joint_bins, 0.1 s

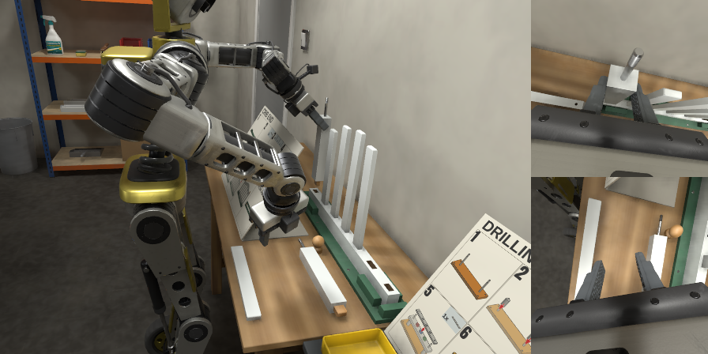R joints 65 108 -97 127 -72 50 69, 237 -343 134, 8 46 -89, 90 35 26, 47. L joints 87 16 -90 117 -137 99 98, 450 -2 276, 71 1 -71, 1 -100 0, 36. Torso joints 477. Base. Camera 43 -1019 588, 22 88 -41, 98 -21 5

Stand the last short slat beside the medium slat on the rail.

127 129 122 124 141 127 123 109 128 128 128 128 128 128 128 59 128 128 128 128
